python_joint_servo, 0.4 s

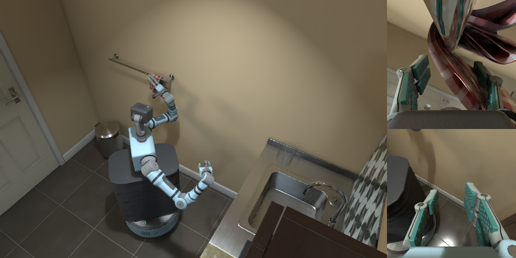R joints 45 44 100 108 -102 145, 405 -211 911, 14 85 -51, 98 -18 -2, 47. L joints 64 28 131 -90 -93 -85, 168 493 1157, -41 90 16, 29 29 -91, 80. Torso joints 112. Camera 39 -1401 2523, 17 68 -71, 97 -23 0
right.servo_j([0.790, 0.768, 1.738, 1.882, -1.785, 2.522])
right.gripper.move(0.047)
left.servo_j([1.113, 0.495, 2.293, -1.570, -1.628, -1.479])
left.gripper.move(0.080)
torso.move(0.112)

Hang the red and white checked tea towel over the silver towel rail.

left.servo_j([1.109, 0.497, 2.291, -1.572, -1.627, -1.462])
left.gripper.move(0.062)
